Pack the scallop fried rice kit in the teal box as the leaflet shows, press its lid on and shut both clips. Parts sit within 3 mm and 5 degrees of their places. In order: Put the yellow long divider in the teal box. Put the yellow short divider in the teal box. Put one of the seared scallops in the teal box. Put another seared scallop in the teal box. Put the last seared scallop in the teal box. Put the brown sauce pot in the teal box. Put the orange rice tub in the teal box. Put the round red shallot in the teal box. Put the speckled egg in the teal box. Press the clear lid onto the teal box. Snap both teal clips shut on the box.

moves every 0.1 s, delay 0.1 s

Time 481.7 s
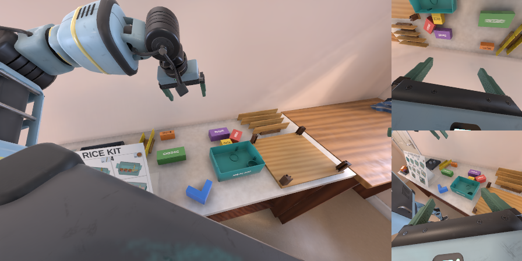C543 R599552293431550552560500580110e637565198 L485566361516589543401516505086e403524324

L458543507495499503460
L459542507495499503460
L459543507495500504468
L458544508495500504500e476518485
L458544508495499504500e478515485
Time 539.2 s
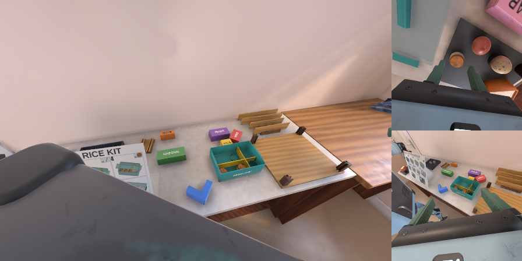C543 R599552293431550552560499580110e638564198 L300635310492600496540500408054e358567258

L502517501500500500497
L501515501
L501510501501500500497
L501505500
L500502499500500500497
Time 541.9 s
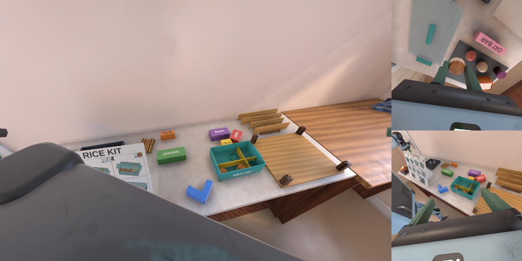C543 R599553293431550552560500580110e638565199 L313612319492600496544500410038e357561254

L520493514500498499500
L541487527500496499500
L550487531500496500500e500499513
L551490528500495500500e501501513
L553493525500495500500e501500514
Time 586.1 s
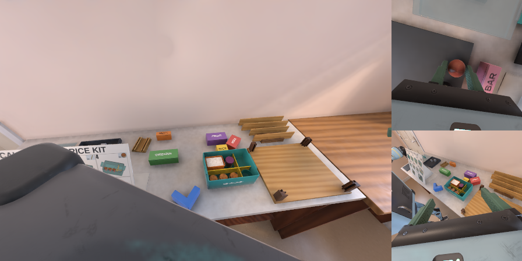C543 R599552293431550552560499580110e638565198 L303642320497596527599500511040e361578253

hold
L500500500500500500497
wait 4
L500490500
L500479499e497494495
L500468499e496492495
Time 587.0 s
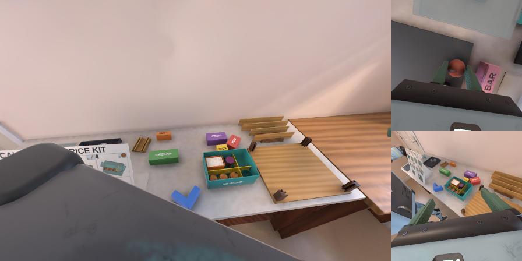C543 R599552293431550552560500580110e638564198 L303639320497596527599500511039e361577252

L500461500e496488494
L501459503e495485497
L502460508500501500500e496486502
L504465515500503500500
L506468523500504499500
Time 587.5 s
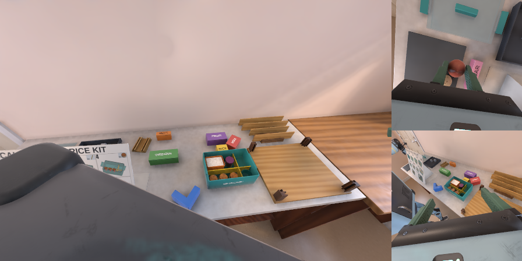C543 R599552293431550552560499580110e638565198 L303618322497596528599500510039e358570252

L508471530500505500500
L509475533500505500500
L505485521
L501495507500501500500
hold
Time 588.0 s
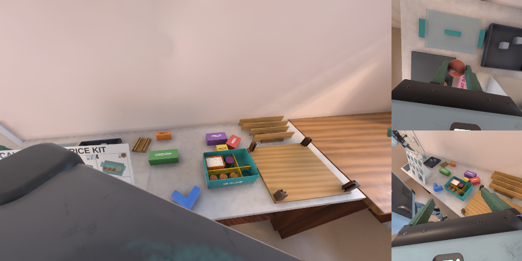C543 R599552293431550552560500580110e637565198 L307606335499596528600500503039e357563261

L500500500
L501498503500501500500
L506486520500503500500e501493518
L513473536500506500500e502484533
L521468543500508500500e504479534
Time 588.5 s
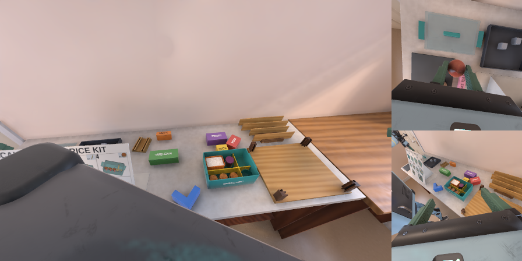C543 R600552294431550552560499580110e638565199 L310600344501596528600500498039e358560270

L527472540499508500500e505481530
L534473536500508500500e505486522
L540476531500509500500
L546479527500509501500
L552481525500509500500
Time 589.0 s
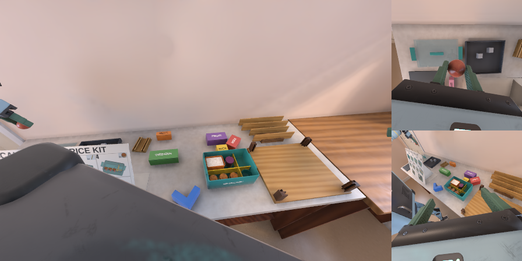C543 R599552293431550552560500580110e638565199 L327587360504596527599500484039e360552280

L554484522500509499500
L554488519500509500500
L556491518500509500500
L557494515500509499500
L559496513500509499500
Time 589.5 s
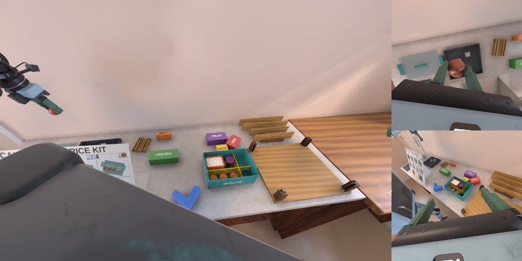C543 R599552293431550552560499580110e638565199 L357580371508596526594501467039e362549284

L559497510500509499500
L559499507500509499500
L558501504500509500500
L558501500500509500500
L559501496500510499500
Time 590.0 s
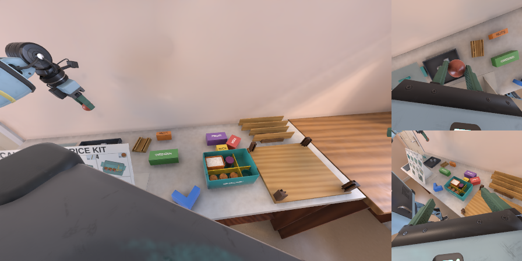C543 R599552293431550552560499580110e638565199 L389580375513596524587501452039e364546290

L560502493500510499500
L559503491500509500500
L559503492500509500500e508489515
L558504493500509499500e512486518
L559504493500510499500
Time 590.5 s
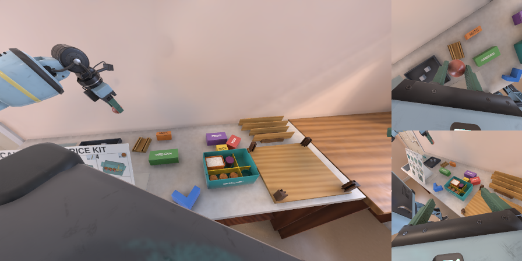C543 R599552293431550552560500580110e638565199 L422581371517596521577501437039e370541299

L559507492500510500500
L559506492500510499500
L560506492500510499500
L560506491500510500500e529485527
L559507490500510500500e533485527
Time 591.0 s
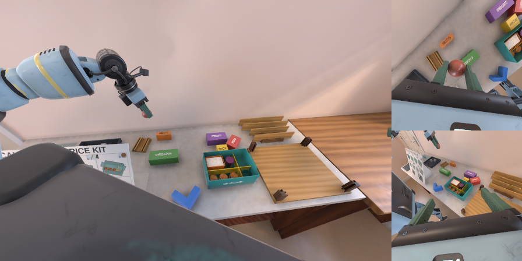C543 R599552293431550552560499580110e638565198 L455584366521596518564500424039e383534313

L558507490500509499500e533489525
L557509489500509499500e537492525
L557510489500510500500
L557511489500510500500
L558513489500509499500
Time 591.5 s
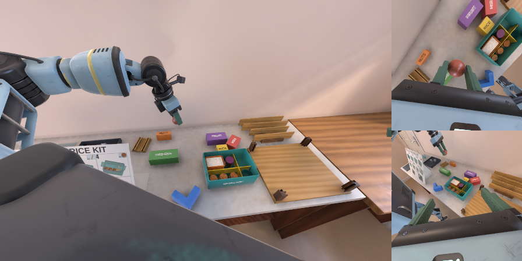C543 R599552293431550552560499580110e638565199 L490590360523596513548500412039e405530327

L558514489500509499500e547500518
L556517490500509500500e549502516
L555519490501509500500e550506513
L555522489501510499500e550511510
L553523489500510499500e549513506
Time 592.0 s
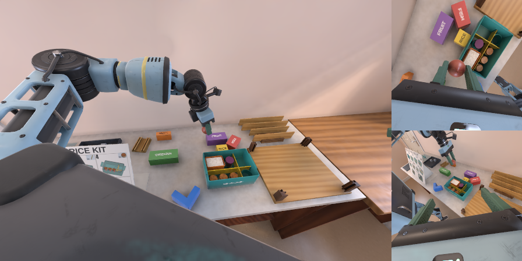C543 R599552293431550552560500580110e638564198 L517599354525596509533500406039e432532334

L550528488500509500500
L549530488501509500500
L548531488501510499500
L546530488500509499500
L539523491500506499500
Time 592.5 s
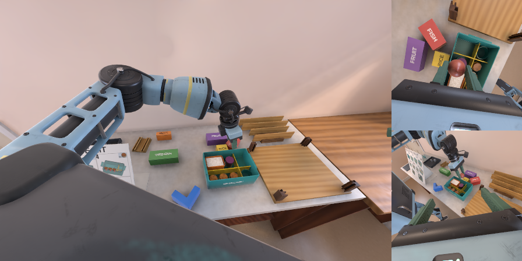C543 R599552293431550552560500580110e638565199 L545615347527596504516500401039e459544334

L529515494
L515507497
hold
hold
hold
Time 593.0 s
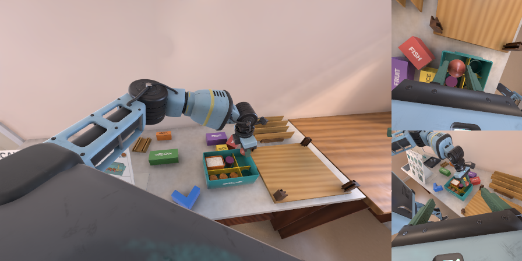C543 R599552293431550552560499580110e638565199 L556620344528596503512500401039e467548331

hold
hold
L501508500
L501517500
L501525500
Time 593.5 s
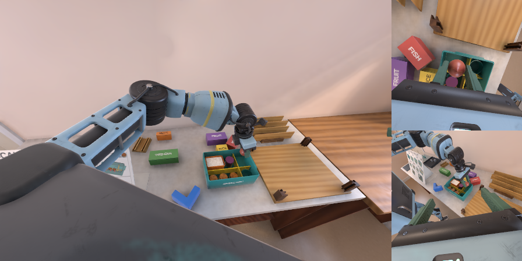C543 R599552293431550552560499580110e638565199 L556624344528596503512500401039e467550331

L500528501
L499532500
L499530500
L500522500
L500513500
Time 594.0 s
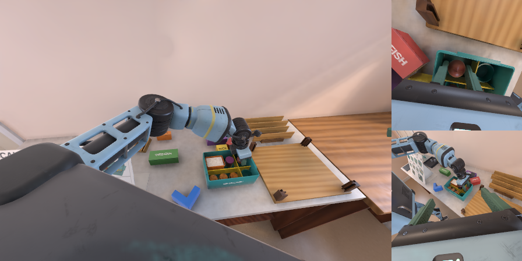C543 R599552293431550552560500580110e638565198 L556639344528596503512500401039e469559329

L500506500
hold
hold
L500500500500500500507
hold
hold
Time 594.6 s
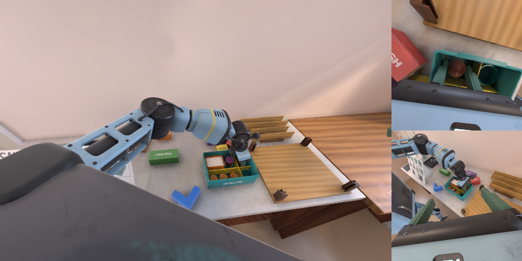C543 R599552293431550552560499580110e638565199 L556641344528596503512500401046e470560329

hold
L500497500
L500484500
L500468500e496477504
L499456500
L494452502501500500500
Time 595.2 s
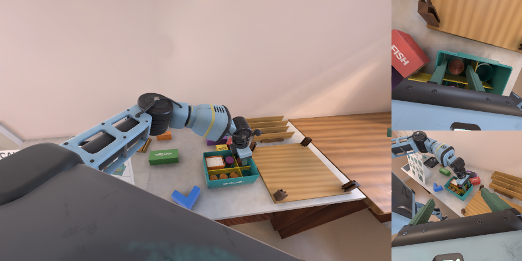C543 R599552293431550552560499580110e638565199 L556628345528596504512500401046e468552331

L478456511502498500500
L460462521504496500510
L449467527506494500500
L445470529506494500500
L442475528506494500500
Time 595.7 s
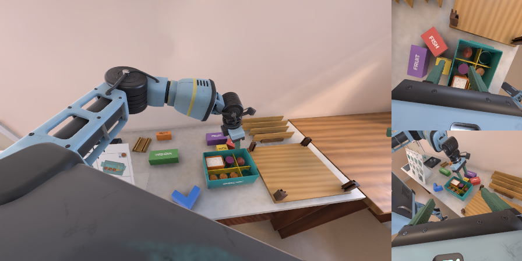C543 R599553293431550552560500580110e638565198 L535608356528595514520509402056e446537335

L439480527506494501500e445482497
L436484525506494502500e446485493
L434487523506494502500e446491489
L432490520505494503500e446495486
L431494517504494503500e448499483
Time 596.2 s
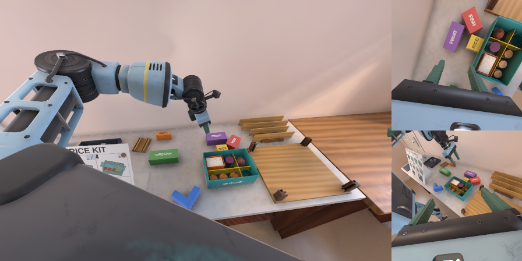C543 R599552293431550552560499580110e638565199 L503599368524593527529520406056e415531331

L430498514503494503500e449503480
L430498512503494504500e451504476
L429503508501494505500e455508474
L430503506500494504500e458510472
L430504505500494505500
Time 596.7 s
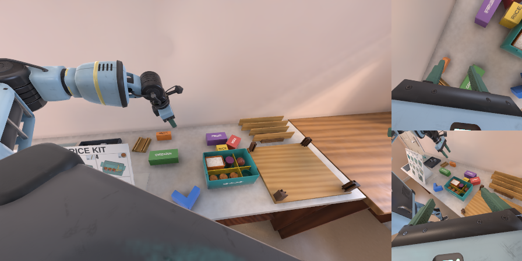C543 R599552293431550552560499580110e638565199 L461599375514593534539526412056e388534317

L429506503500494505500
L429505501500494505500
L429504499500494505500
L429503498499494504500
L428503497499494504500
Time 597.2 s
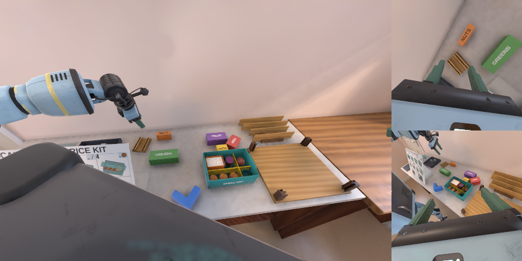C543 R599553293431550552560499580110e638565199 L421601376502594534546529416056e370544299

L429502497499494505500
L428502497499493505500
L429500497499494504500
L429499495499494504500e491514476
L429499492499494504500e493515478
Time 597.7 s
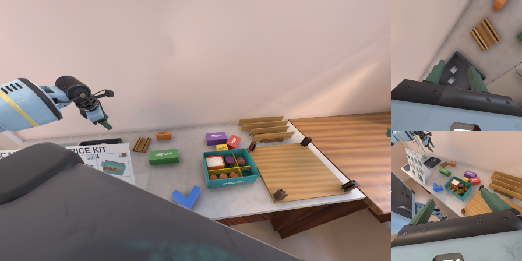C543 R599552293431550552560499580110e638565199 L386602374492594532553531421056e361551283

L430499489499494504500e494513480
L430496486499494504500e494510481
L431498482498494504500e495509484
L432499479498494503500e497508486
L435500476497494502500e498505489
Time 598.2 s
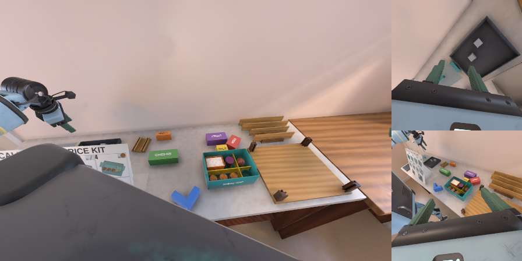C543 R599552293431550552560499580110e638564198 L347601366483594528559533426056e359557273

L437503472496494501500e498504493
L439504469495494499500e500502494
L443506464495494497500e499500497
L448510459494495497500e499499498
L459512454494495496500e498501493
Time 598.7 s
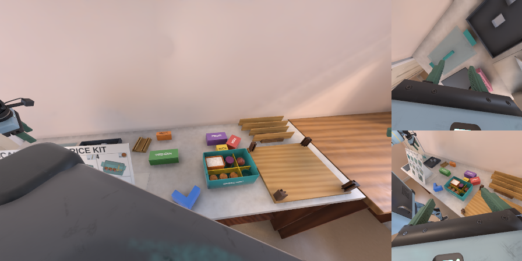C543 R599553293431550552560500580110e638565199 L314603349483597518568525431056e358558271

L469517448493495495500e498506488
L481520443494495494500e498512476
L490524438494495493500
L495526437494495493500
L496526440494495493500e502512468
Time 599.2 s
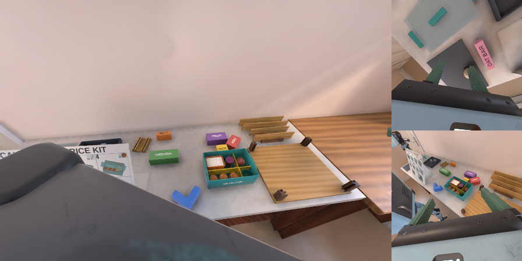C543 R599553293431550552560500580110e638565198 L302614318494600506576508435056e357564256

L498529457496497495500e503514479
L500530476498499497500
L501519491
hold
L500500500
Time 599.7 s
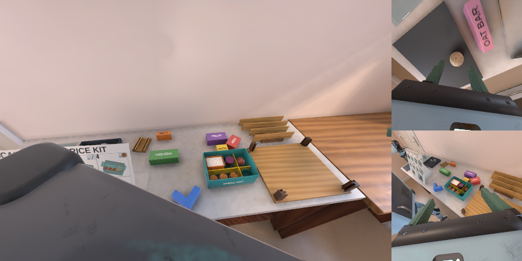C543 R599553293431550552560500580110e638565199 L301627302500600500578500438056e358569250

hold
L500501500
L499507500
L499513500
L500516499
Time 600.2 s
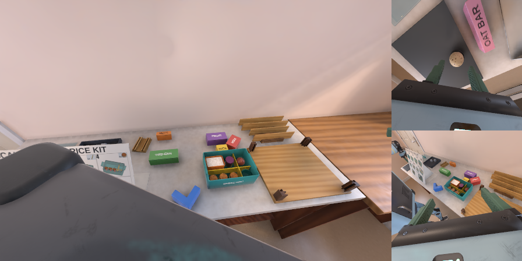C543 R599553293431550552560499580110e638565199 L301629302500600500578500438056e358569251

L500516499500499500497
L499513499
L499509500500500500497
hold
L500501500
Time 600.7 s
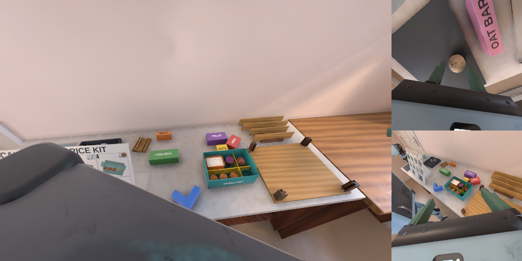C543 R599553293431550552560499580110e638565199 L300636302500600500579500438050e359571252

L500500500500500500497
hold
L500500500500500500497
hold
L500501500500500500497
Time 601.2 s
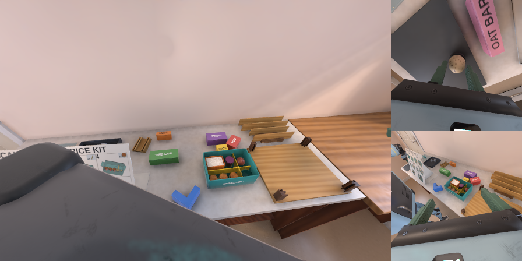C543 R599553293431550552560499580110e638565199 L300636302500600500579500438044e359571252

hold
L500500500500500500497
hold
L500500500500500500497
hold
L500500500500500500497
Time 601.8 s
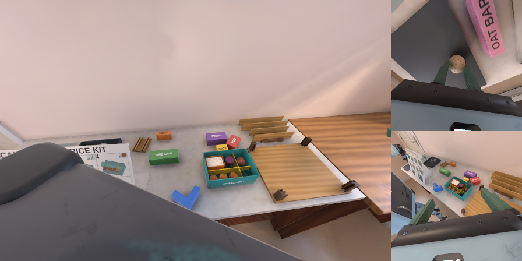C543 R599553293431550552560499580110e638565199 L300636302500600500579500438036e359571252

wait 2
L500490500
L500480499e500496494
L501469499e498493494
L501463500e497488495
L501461503e497486498
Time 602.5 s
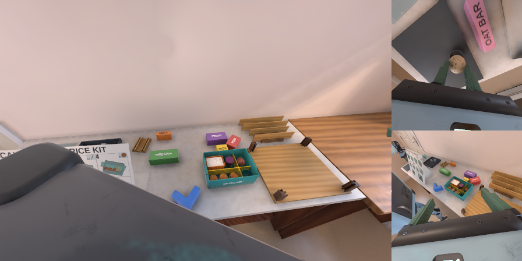C543 R599552293431550552560499580110e638565199 L301624301500600500579500438036e358568249

L502463507
L504469515
L506474524
L508479533
L509484535e500492527
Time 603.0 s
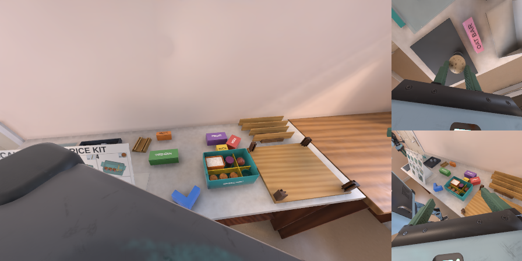C543 R599552293431550552560499580110e638565199 L303607311500600500579500438036e356560256

L507491523
hold
hold
hold
L508492522
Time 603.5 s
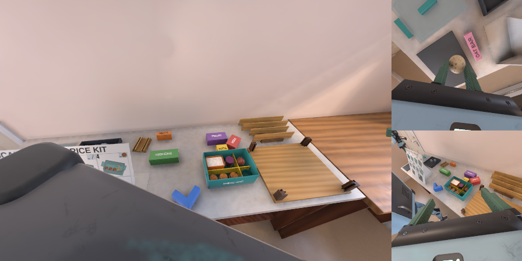C543 R599553294431550552560499580110e638565199 L305605318500600500579500438036e357559261

L517484544
L526481550
L531484544e505494525
L537486538
L543487533
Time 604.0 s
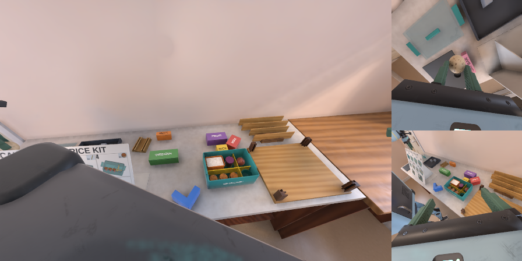C543 R599553293431550552560500580110e638565198 L320597340500600500579500438036e359554274

L549489529
L553490526
L554491525
L555492524
L555494523
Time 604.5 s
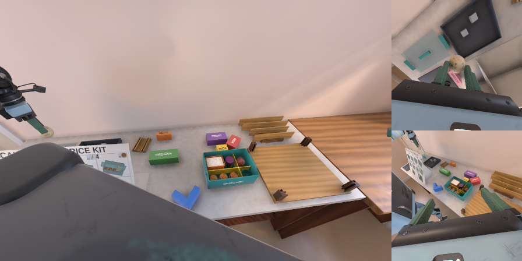C543 R599552293431550552560499580110e638565199 L348592354500600500579500438036e360551280

L555496521
L556497519
L557497516
L558497512
L558498508
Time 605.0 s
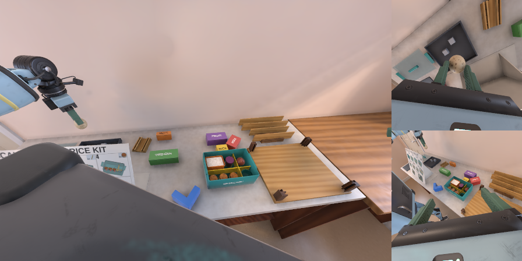C543 R599552293431550552560500580110e638565199 L383590364500600500579500438036e364547289

L559500505
L559501503
L560502501e512490521
L559503499
L559502498
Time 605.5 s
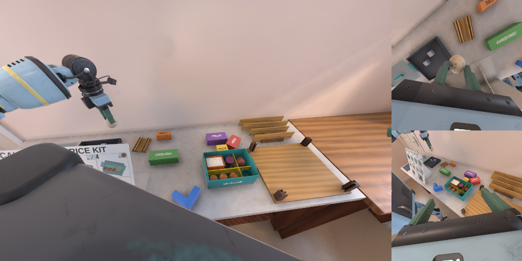C543 R599552293431550552560500580110e638565198 L415591364500600500579500438036e370542300

L559504496
L559506495
L559507493e525489526
L559506490
L558505489
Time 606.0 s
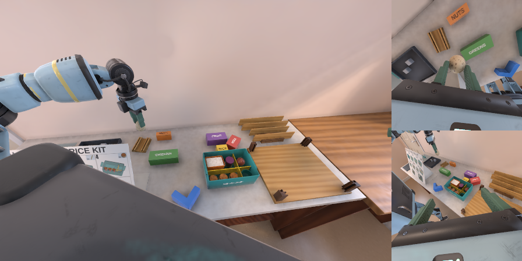C543 R599552293431550552560500580110e638565198 L448594360500600500579500438036e383537314

L557506486
L556507484
L556507482e537493522
L555508481e540493521
L555508480e543495520
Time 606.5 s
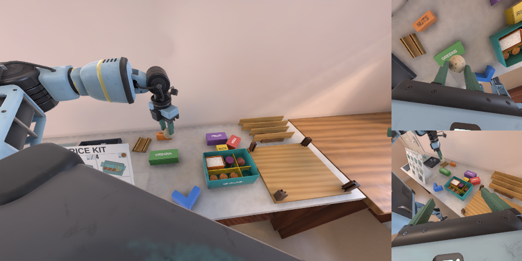C543 R599552293431550552560499580110e638565198 L475598352500600500579500438036e403534327

L556509480e547499519
L557507482e549499516
L556508482e552500512
L555510482
L555509484
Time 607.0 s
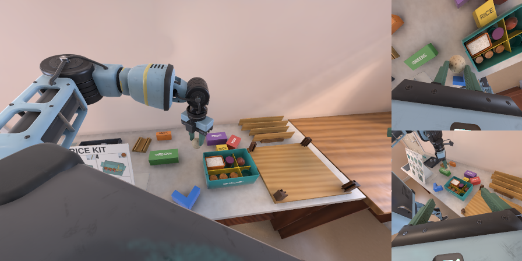C543 R599552293431550552560499580110e638565199 L506603341500600500579500438036e431534335

L555511484
L555511485
L555512485
L556513484
L556514484
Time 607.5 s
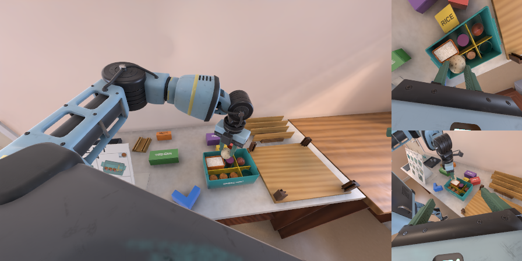C543 R599553293431550552560500580110e638565199 L540610332500600500579500438036e461540333

L554513485
L544511488
L530509492
L515505497
L504502500
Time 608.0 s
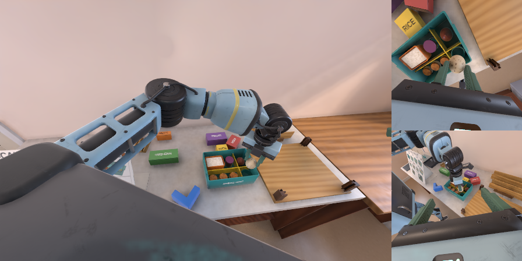C543 R599553293431550552560499580110e638565199 L557615327500600500579500438036e481545325

hold
hold
L499507500
L499516499e502505500
L499525499
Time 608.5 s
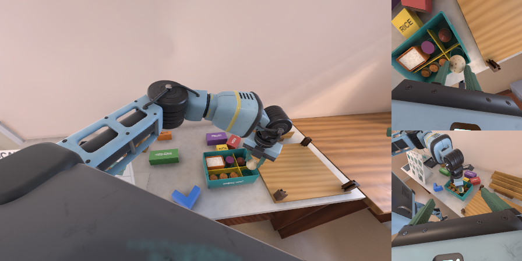C543 R599553293431550552560500580110e638565199 L557620326500600500579500438036e481547325

L500529500
L500531500
L500530500
L499522500
L500513500
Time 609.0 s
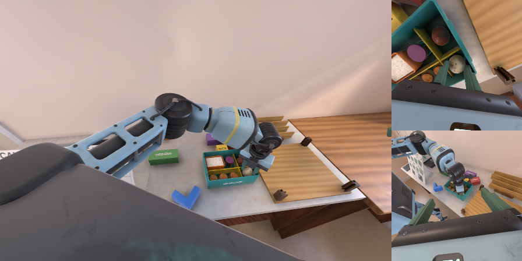C543 R599552293431550552560500580110e638565198 L556634326500600500579500438036e483555323

L500505500
hold
hold
L500501500500500500504
hold
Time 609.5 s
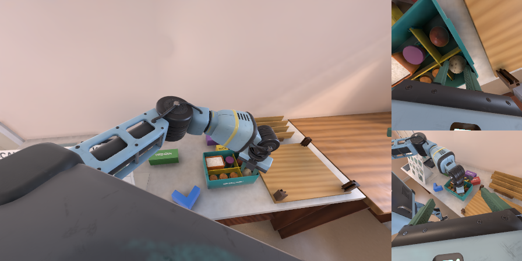C543 R599552293431550552560499580110e638565199 L557635326500600500579500438040e483556323

L500493500
L499480500
L499465500
L499455500
L500462500
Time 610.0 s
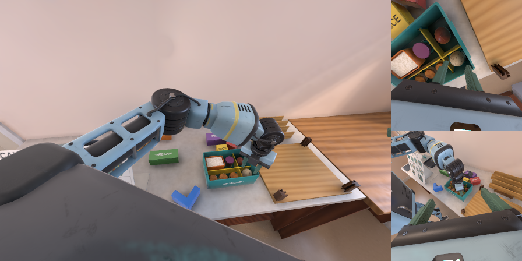C543 R599552293431550552560499580110e638565198 L556621326501600500579500438040e481548325

L500481500
hold
hold
hold
B499502499
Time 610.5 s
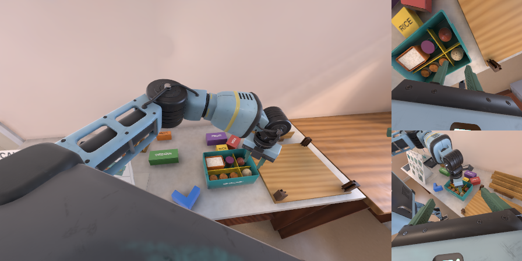C543 R599552293431550552560500580110e638565198 L556616326500600500579500438040e481545325

B496506498
B493512496
B489518494
B485524493
B482529492
